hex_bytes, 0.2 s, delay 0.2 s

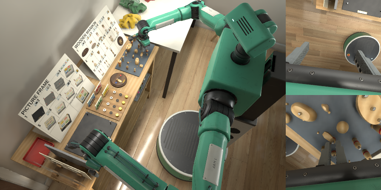R 43 1201 1076, 0 100 0, -58 0 81, 12. L -123 886 212, 0 100 0, 36 0 93, 110. Base. Camera 1252, 3 86 50, 100 -4 0

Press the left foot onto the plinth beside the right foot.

8057F585A7FD80C801E4D800800800800800800000800800800
